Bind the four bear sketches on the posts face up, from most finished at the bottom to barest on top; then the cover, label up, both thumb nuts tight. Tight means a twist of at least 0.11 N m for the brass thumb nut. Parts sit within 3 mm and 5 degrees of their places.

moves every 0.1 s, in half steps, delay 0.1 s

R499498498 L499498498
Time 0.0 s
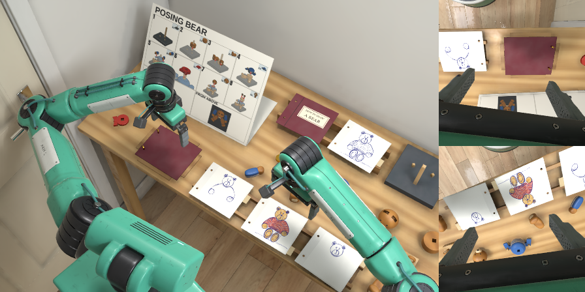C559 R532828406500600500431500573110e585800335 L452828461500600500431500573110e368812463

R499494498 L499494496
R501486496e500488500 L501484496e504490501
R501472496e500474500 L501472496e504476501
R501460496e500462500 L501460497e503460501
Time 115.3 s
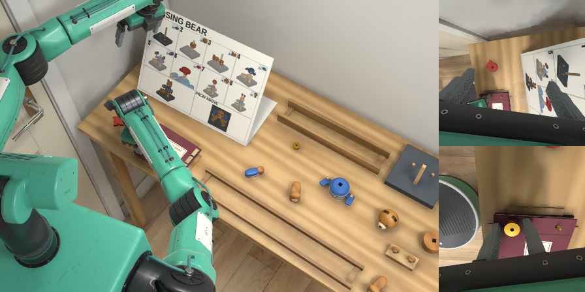C559 R425875477501600500518500598031e472819396 L427811530467594507577523560110e373757466

R501498496498376501500
R503496497498376501500
R501496497499374503500
R501498497499374503500e519474519
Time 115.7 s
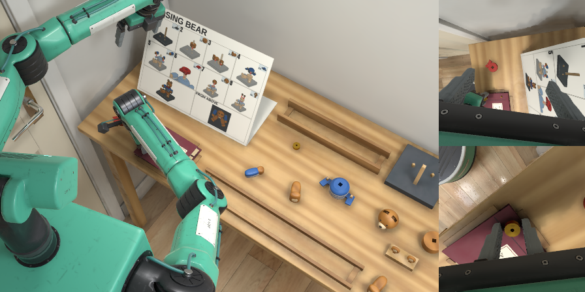C559 R425875477501600499434501575031e476814399 L427811530467594507577523560110e373757466

R501498497500376500500
R503498497500376500500
R501496496498376501500
R501496497498376501500
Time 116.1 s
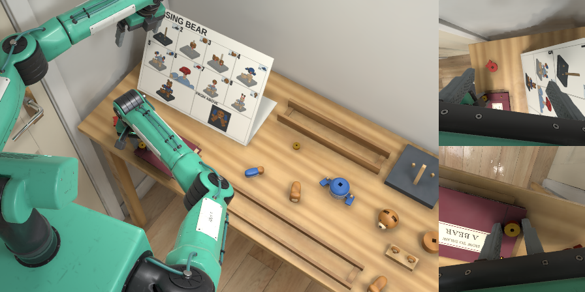C559 R425875477501600500400501496031e480810402 L427811530467594507577523560110e373757466

R499496498501376502500e511472517
R501498497501376502500
R501498497500376500500
R501498497498374501500
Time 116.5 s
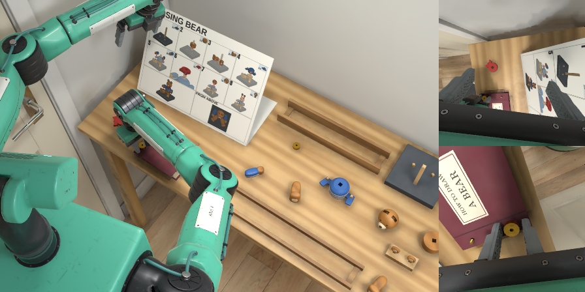C559 R425875477500600500441500419031e483805405 L427811530467594507577523560110e373757466

R499498498500374500500
R501498497500376500500
R501496497500376500500e502476512
R501496497500376500500
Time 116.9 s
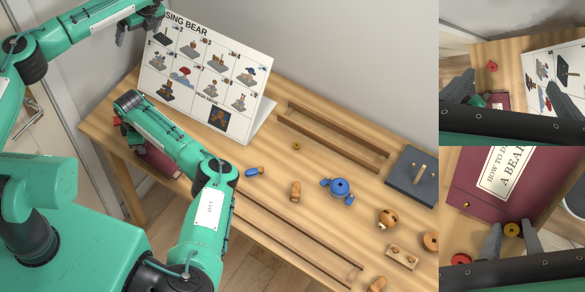C559 R425875477501600500526500403031e484801407 L427811530467594507577523560110e373757466

R501496497500376500500
R501498496498374501500
R501496497499374503500
R501498497501384502500e500482511
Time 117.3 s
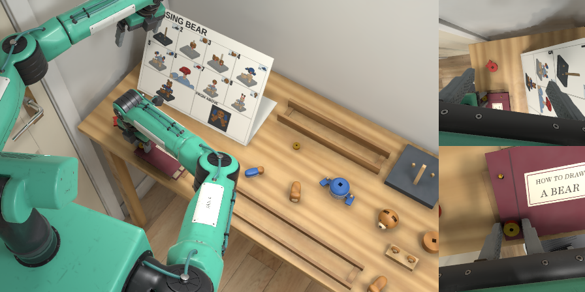C559 R425875477501600500592499461031e485798409 L427811530467594507577523560110e373757466

R501498497500426500500
R501496497500470500500
hold
hold
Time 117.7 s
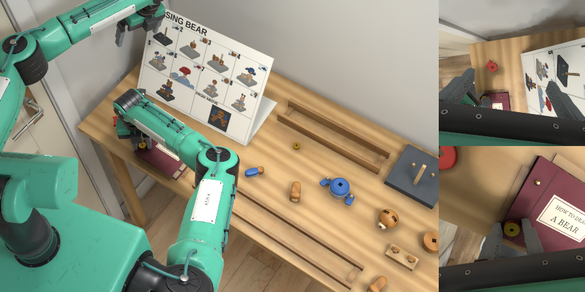C559 R425875477500600500600500504031e485796409 L427811530467594507577523560110e373757466

R501498497500550500485
R501498497502598499500
R501500497502620499500
R501500496500622500500e492516495
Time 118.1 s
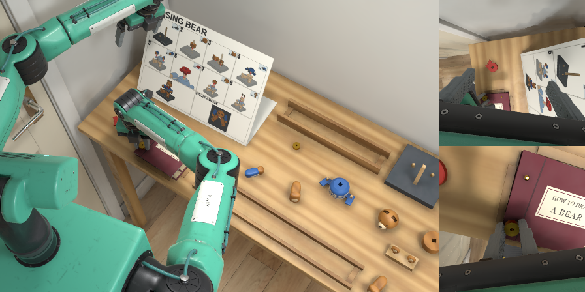C559 R425875477500600500592500461021e485798408 L427811530467594507577523560110e373757466

R501500496500622500500
R501500497500622500500
R501500497500620500500
R501500497500622500500
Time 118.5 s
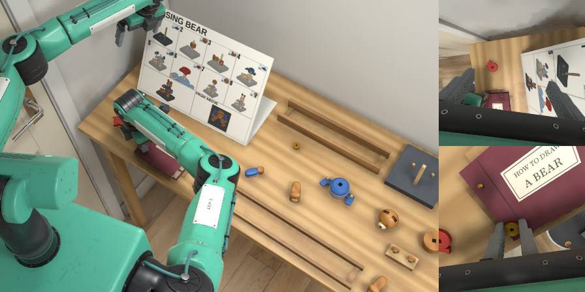C559 R425875477500600500529500404021e484802407 L427811530467594507577523560110e373757466

R501500497500622500500e488514491
R501500497502622499500
R501500497502620499500
R501500496500622500500
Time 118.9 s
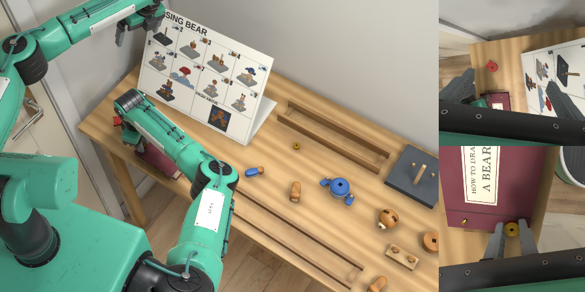C559 R425875477501600500446500416021e482806404 L427811530467594507577523560110e373757466

R501500496500622500500e484518491
R501500496500622500500
R501500496500620500500
R501500496500620500500
